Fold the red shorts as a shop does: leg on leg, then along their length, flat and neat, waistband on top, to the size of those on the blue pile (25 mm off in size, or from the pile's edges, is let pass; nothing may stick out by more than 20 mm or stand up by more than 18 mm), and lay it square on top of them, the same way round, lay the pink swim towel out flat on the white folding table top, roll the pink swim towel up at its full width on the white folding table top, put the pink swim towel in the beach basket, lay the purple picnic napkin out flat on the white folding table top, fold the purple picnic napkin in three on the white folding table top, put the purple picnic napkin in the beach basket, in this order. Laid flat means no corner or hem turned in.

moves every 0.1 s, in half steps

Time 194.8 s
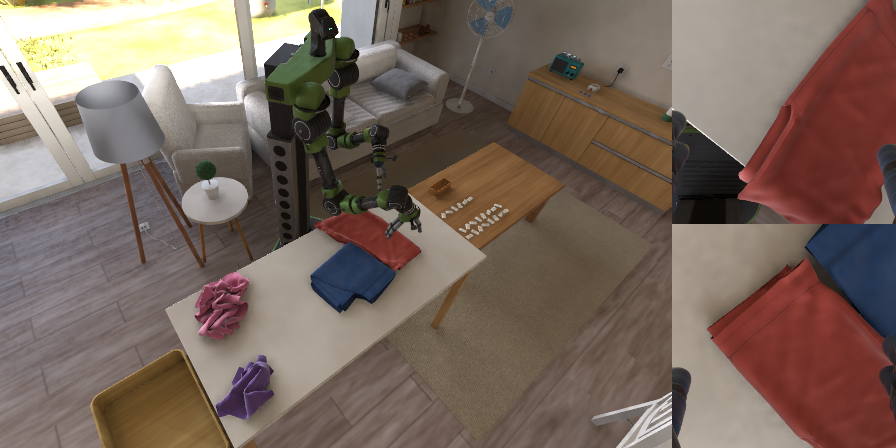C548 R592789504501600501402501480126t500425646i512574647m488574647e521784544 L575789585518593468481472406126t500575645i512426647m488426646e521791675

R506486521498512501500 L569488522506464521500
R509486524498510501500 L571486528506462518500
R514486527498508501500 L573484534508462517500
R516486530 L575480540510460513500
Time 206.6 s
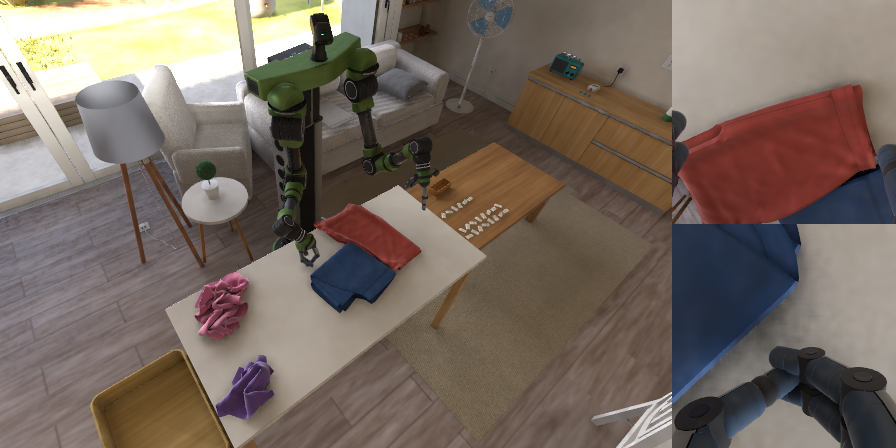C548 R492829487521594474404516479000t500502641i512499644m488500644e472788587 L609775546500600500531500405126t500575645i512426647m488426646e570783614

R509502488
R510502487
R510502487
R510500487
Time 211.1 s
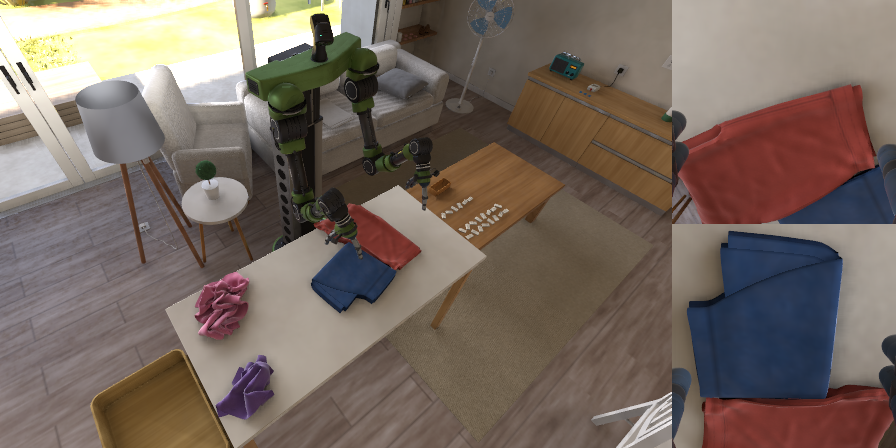C548 R526777470500600501415500552126t500425646i512574646m488574647e487785533 L609775546500600500531500405126t500575645i512426647m488426646e570783614

hold
hold
hold
L509522488500514500500t500492500i500508500m500509500
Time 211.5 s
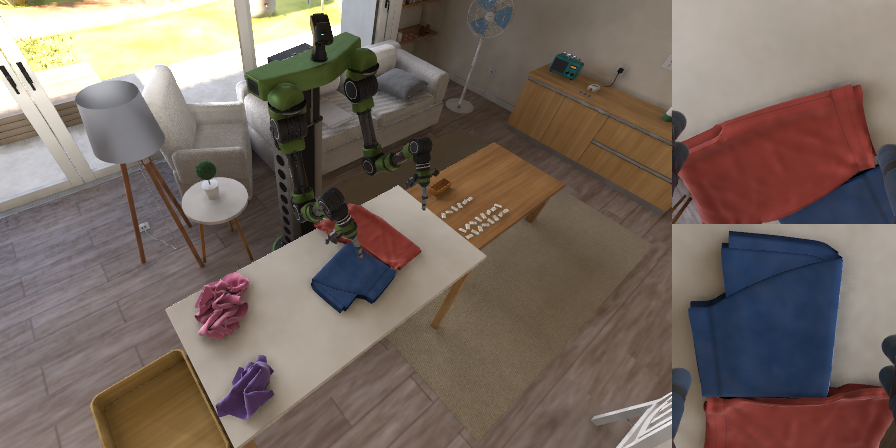C548 R526776470501600500415500552126t500425646i512574646m488574647e487785533 L609775546500600500531500405126t500575645i512426647m488426646e570783614

L513540474500526500500t500488500i500512500m500512500
L517556464500536500500t500488500m500512500
L516560459498540501500t500489499i500510499m500511499
L518562458498542501500t500489500i500510500m500511500
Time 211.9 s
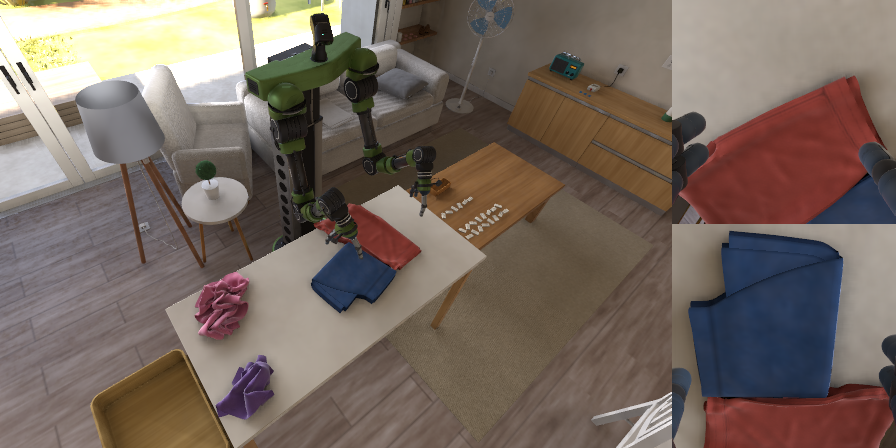C548 R526776469501600500415500552126t500425646i512574646m488574647e487785533 L611783540500600500512500401101t500560646i512441647m488442647e570782614

L516562459497544500500t500489500i500511500m500512500
L518562458499544498500t500488500i500512500m500512500
L518560458499542498500t500488500i500511500m500512500
L518560458500542500500t500488500i500511500m500512500
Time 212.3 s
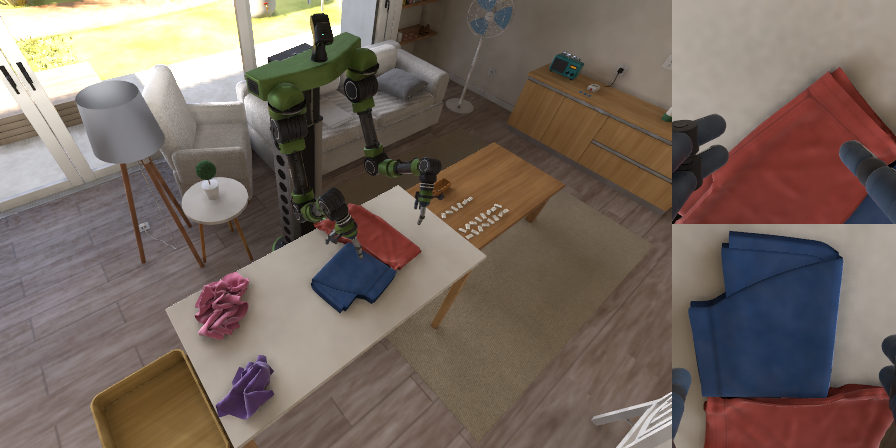C548 R526776470501600500415500552126t500425646i512574646m488574647e487785533 L614793533500600500488500401074t500546646i512454647m488456647e572781612

L516560459498542501500t500488500i500512500m500512500
L513558464498542501500t500488500i500512500m500512500
L508556471497542500500t500488500i500512500m500511500
L504554476497542500500t500495500i500505500m500505500
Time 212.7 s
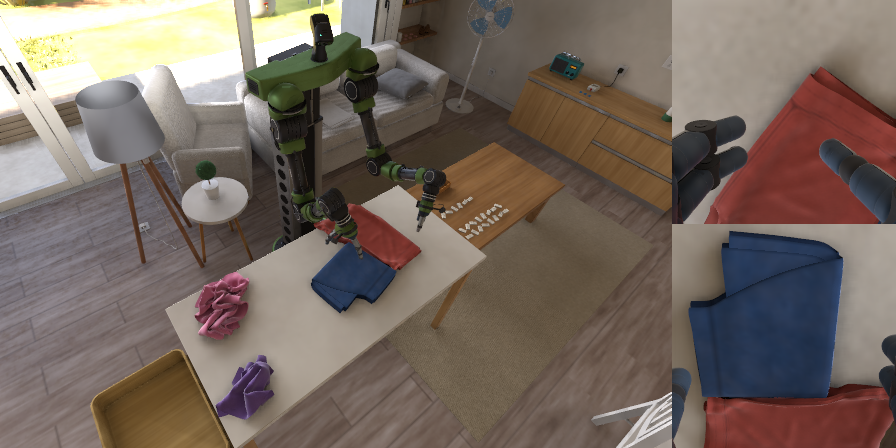C548 R526776469501600500415500552126t500425646i512574646m488574647e487785533 L616802527500600500465500406047t500532646i512467647m488469647e574779609

L502554480497540500500t500496500i500505500m500504500
L502556480500540500500t500497499i500503499
L502554480500540500500t500491498i500507499m500507499
L501554479500542500500t500497500i500502500m500502500
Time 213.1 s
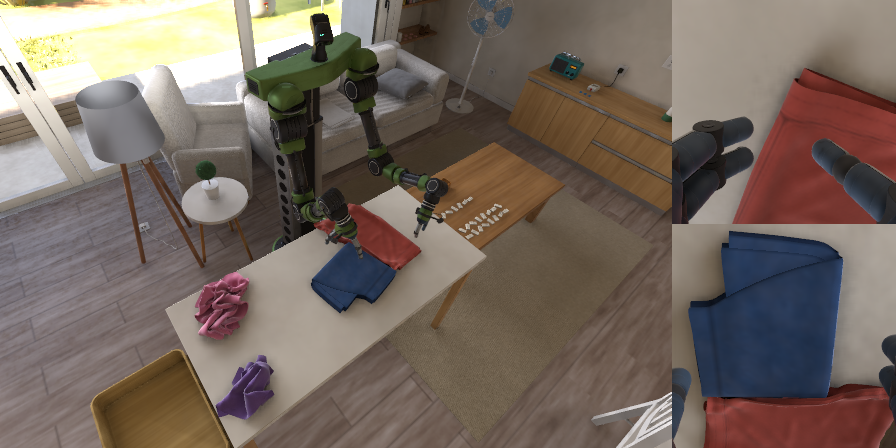C548 R526776470501600500415500552126t500425646i512574646m488574647e487785533 L616811523500600500445500417036t500526645i512472646m488473646e576778607

L502554480500542500500t500501500i500501500
L501554479500540500500t500504501m500498500
L501552479498538501500
L502538486498528501500m500499500
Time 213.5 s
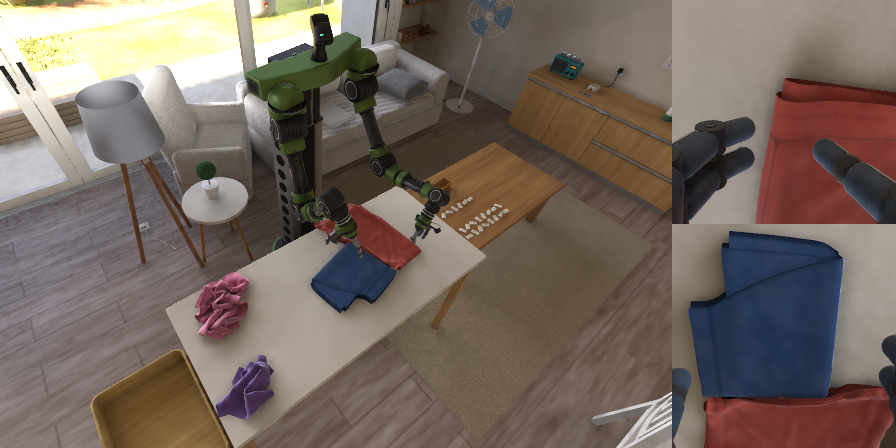C548 R526776469501600500415500552126t500425646i512574646m488574647e487785533 L616819519500600500427500431040t500529645i512472646m488472646e579774603

hold
L500508500
hold
hold
hold
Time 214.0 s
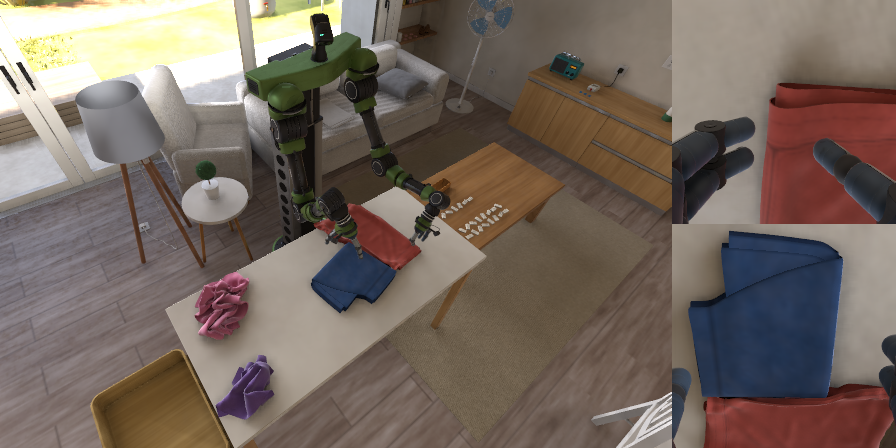C548 R526776469501600500415500552126t500425646i512574646m488574647e487785533 L616821518499600500424499435040t500529645i512472646m488472646e580773601

hold
L500500503
L498498504
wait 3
L502512503
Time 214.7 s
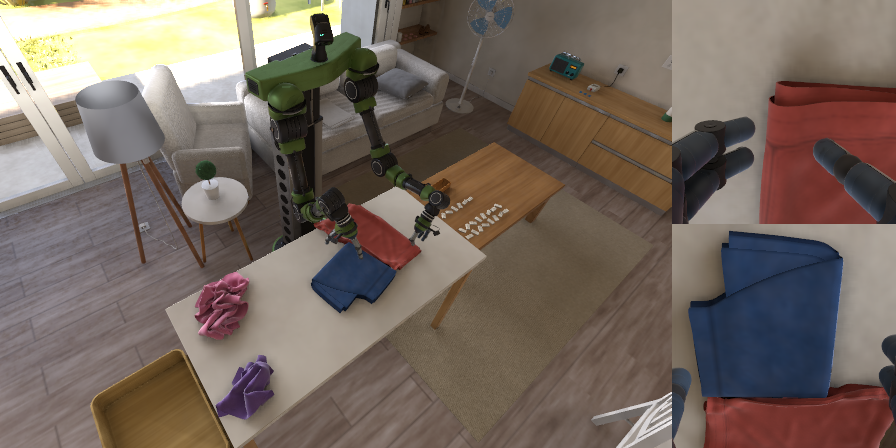C548 R526776470501600500415500552126t500425646i512574646m488574647e487785533 L616820518499600500424499434040t500529645i512472646m488472646e579773602

L504524505
L505536506
L505538506
L505540506
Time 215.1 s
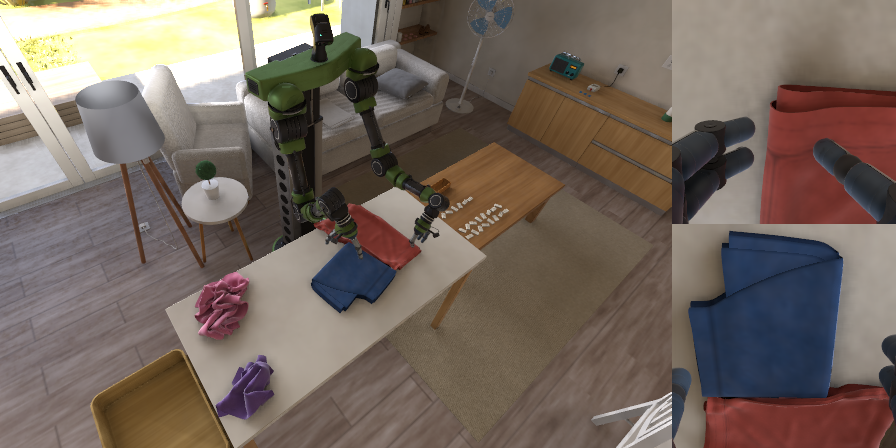C548 R526776469501600500415500552126t500425646i512574646m488574647e487785533 L617824519499600500424499434040t500529645i512472646m488472646e580774602

L504538505
L504538505
L504536505
L504528505
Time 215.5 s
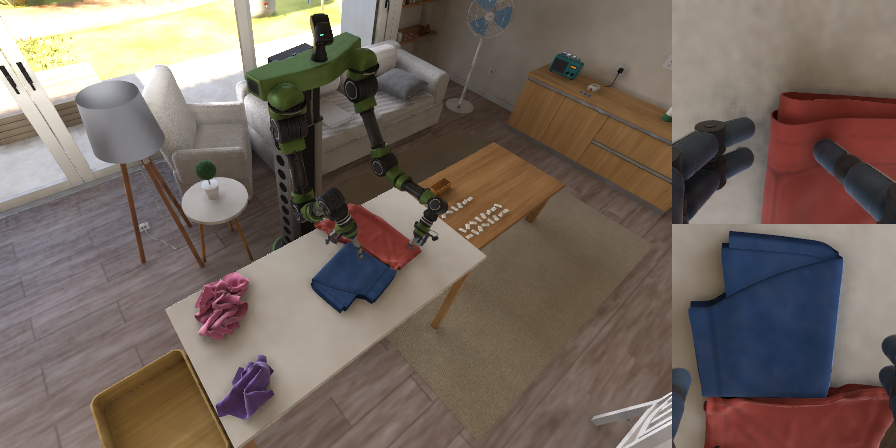C548 R526776469501600500415500552126t500425646i512574646m488574647e487785533 L617831519499600500424499434040t500529645i512472646m488472646e580773602

hold
hold
hold
hold
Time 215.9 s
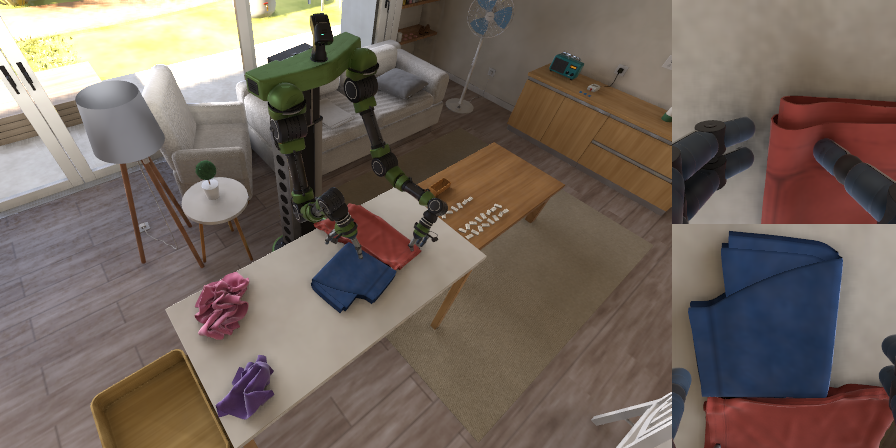C548 R526776470501600500415500552126t500425646i512574646m488574647e487785533 L617832519499600499424499435040t500529645i512472646m488472646e580773602

Lt500496500i500504500m500504500
L501504504502500499500t500495500m500505500
Li500505500
Lt500495500i500504500m500505500
Lt500495500i500504500m500505500
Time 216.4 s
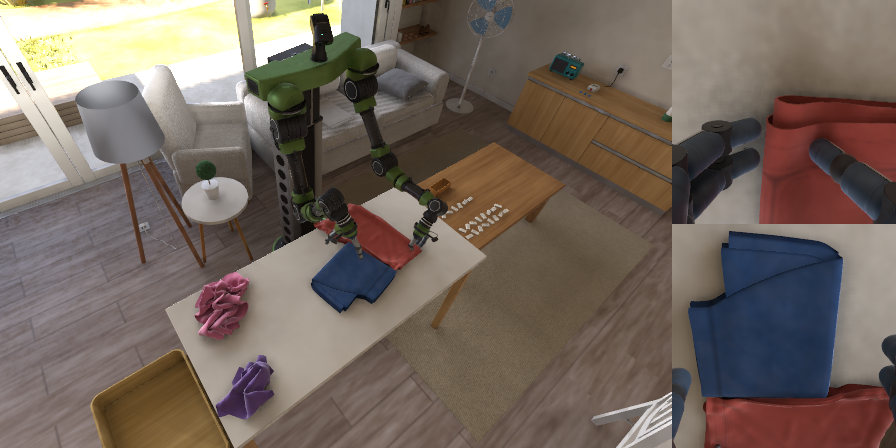C548 R526776469501600500415500552126t500425646i512574646m488574647e487785533 L617832519499600500424499435032t500526645i512477646m488477646e580773602

Lt500495500i500504500
Lt500495500i500504500m500505500
Lt500495500i500504500m500505500
Lt500495500i500504500m500505500
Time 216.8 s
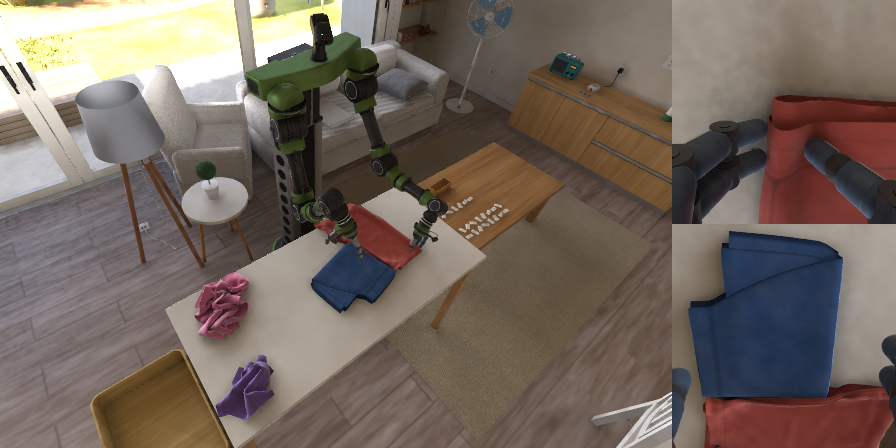C548 R526776470501600500415500552126t500425646i512574646m488574647e487785533 L617832519499600500424499435023t500522646i512481646m488482647e580773602

Lt500495500i500504500m500505500
Lt500499500i500504500m500505500
Li500504500m500505500
Li500505500m500505500
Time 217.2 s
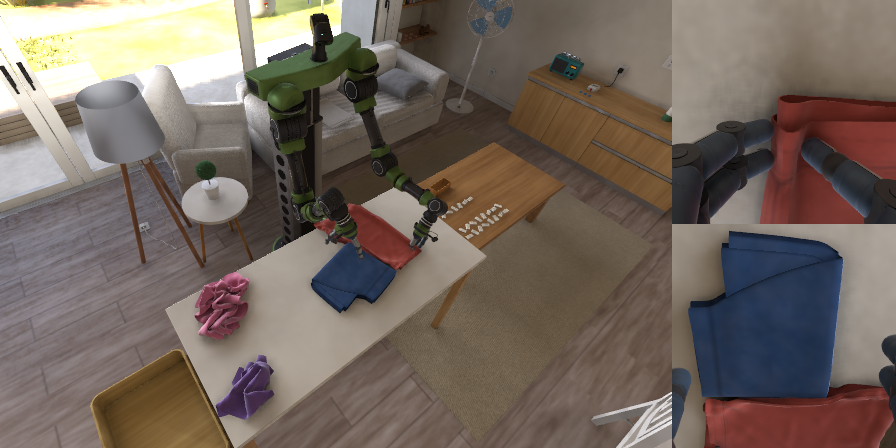C548 R526776470501600500415500552126t500425646i512574646m488574647e487785533 L617832519499600500424499435018t500521646i512485646m488487647e580773602

Li500505500m500506500
Li500505500m500506500
Li500505500m500506500
Li500505500m500507499
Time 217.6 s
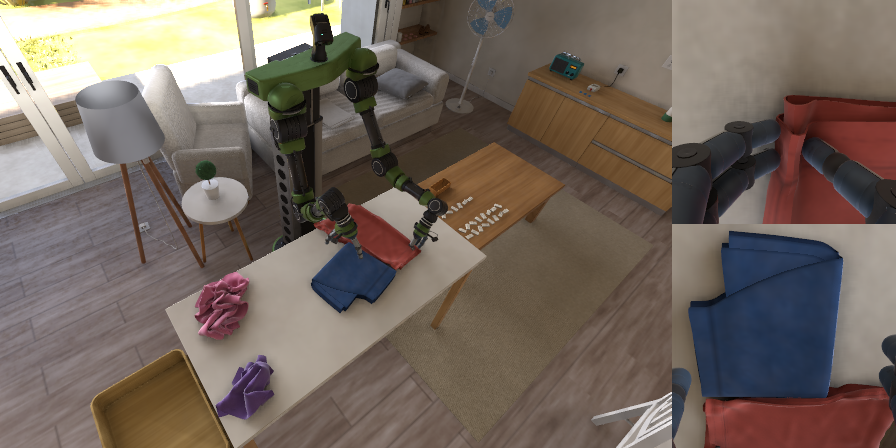C548 R526776470501600500415500552126t500425646i512574646m488574647e487785533 L618832519499600500424499435014t500521646i512489647m488491648e580773602

Li500506500m500508499
Li500506500m500508499
L500506503i500507500
Li500507499
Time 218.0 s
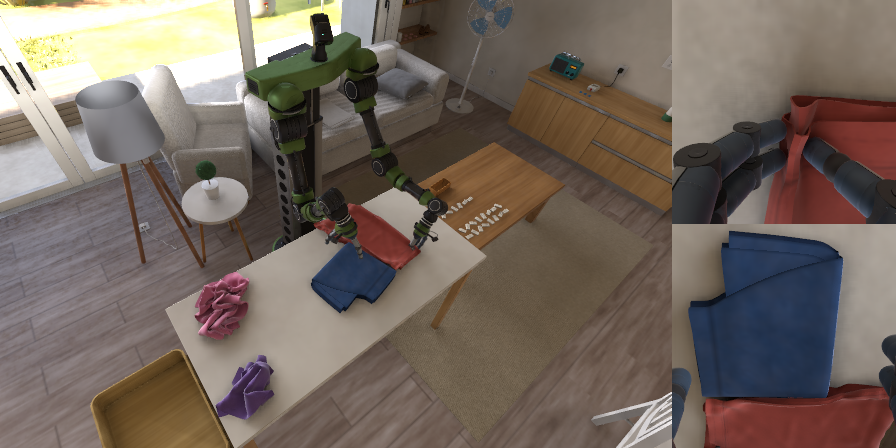C548 R526776470501600500415500552126t500425646i512574646m488574647e487785533 L618832519500600500424500435010t500522646i512494648m488495648e580773602

Lt500492498i500507497m500509496
Lt500479491i500516491m500518490
Lt500468483i500523485m500526484
Lt500468482i500524485m500526483
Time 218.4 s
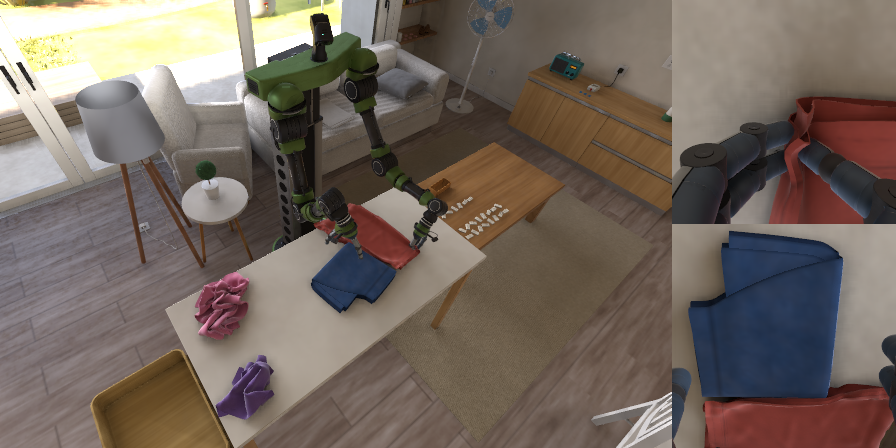C548 R526776470501600500415500552126t500425646i512574646m488574647e487785533 L618832519500600500424500435002t500517644i512498646m488499647e580773602

Lt500470483i500523486m500526484
L501500504
L504496505t500471484
L505492506m500524485
L505492506
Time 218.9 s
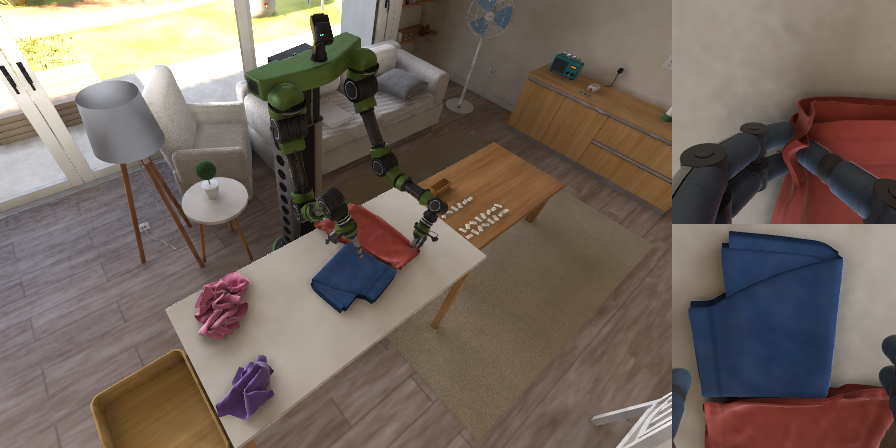C548 R526776469501600500415500552126t500425646i512574646m488574647e487785533 L618832520500600500424500435000t500516643i512499646m488500646e580773602

L505490506
L506490508
L508490507
L509492508
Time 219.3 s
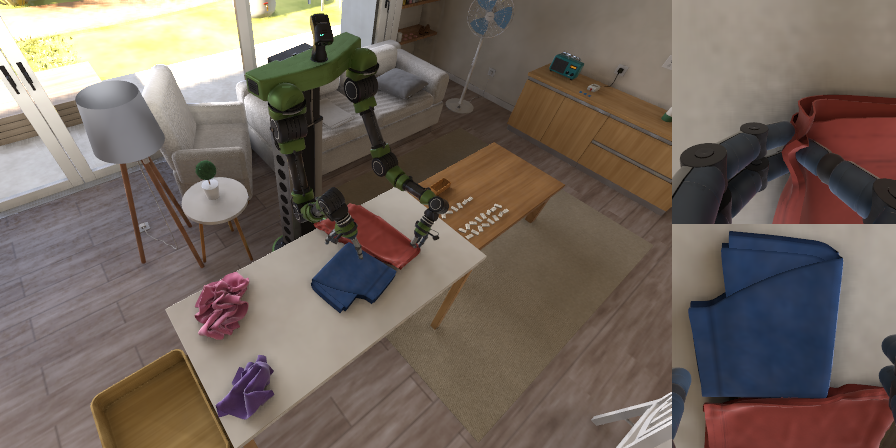C548 R526776469501600500415500552126t500425646i512574646m488574647e487785533 L618830520500600500424500435000t500516643i512499646m488500646e580774602

L509494508
L510494510
L510494510
L507494509
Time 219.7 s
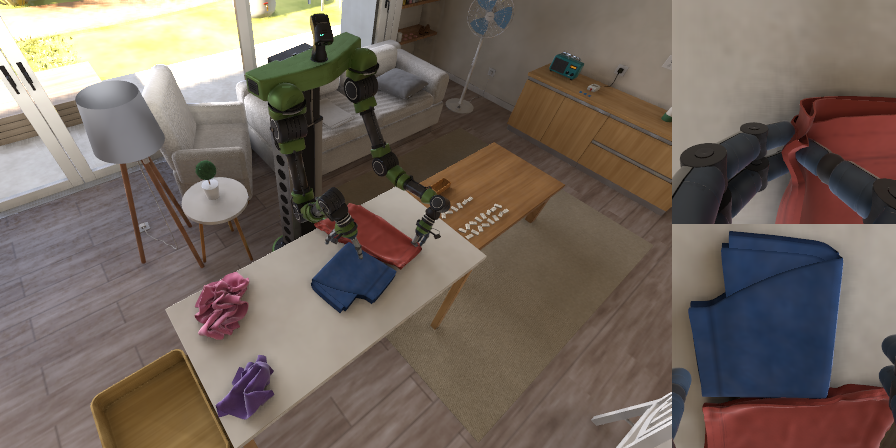C548 R526776469501600500415500552126t500425646i512574646m488574647e487785533 L620829521500600500424500435000t500516643i512499646m488500646e581773603

L506496508
hold
hold
hold
hold
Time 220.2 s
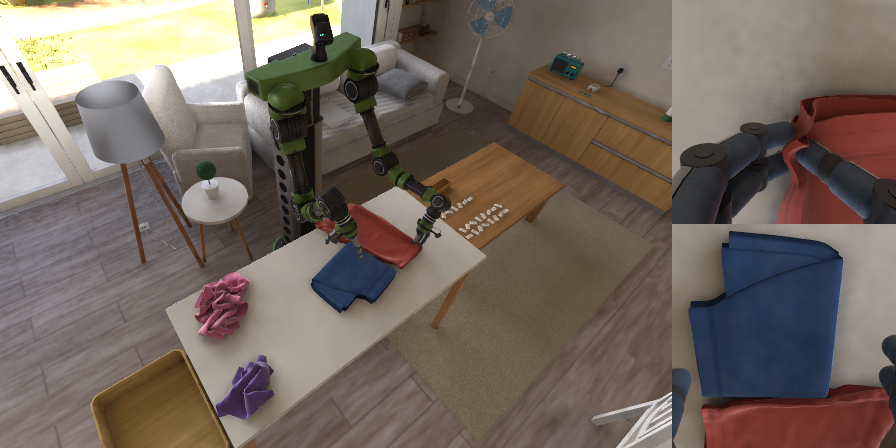C548 R526776469501600500415500552126t500425646i512574646m488574647e487785533 L621828522500600500424500435000t500516643i512499646m488500646e581773603

R534516511500496500500t500503500i500496500m500497500
R567530521502492499500t500512500i500488500m500488500
R593542531502488499500i500488500
R603546533502488496500t500511500i500489500m500489500
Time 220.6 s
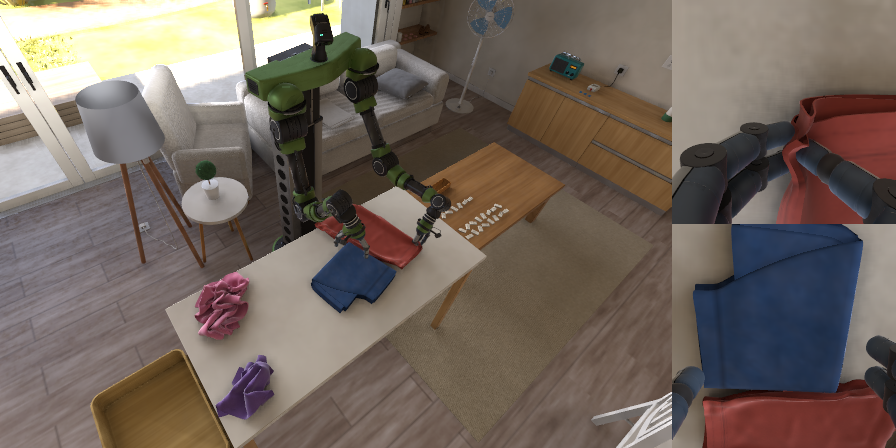C548 R536781472501600501412500548109t500436646i512562647m488563647e489785535 L621828522500600500424500435000t500516643i512499646m488500646e581773603

R603548533502488496500t500510500i500489500m500490500
R603548533502488496500t500511500i500488500m500489500
R602546532502486496500t500511500i500489500m500489500
R602544532502486496500t500510500i500489500m500490500
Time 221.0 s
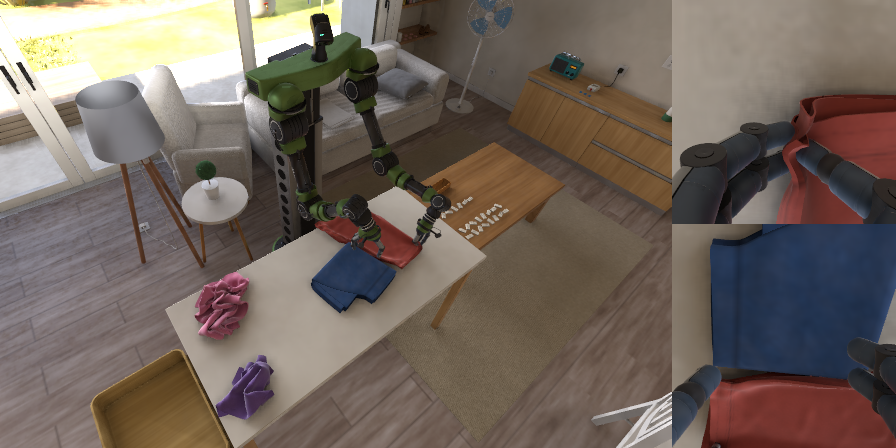C548 R552788477503600503409501542085t500448646i512550647m488551647e492785538 L621828522500600500424500435000t500516643i512499646m488500646e581773603

R602546532502488496500t500511500i500488500m500489500
R603548533501488494500t500511500i500488500m500489500
R603550533501488494500t500511500i500488500m500489500
R600550533501488494500t500511500i500490500m500488500
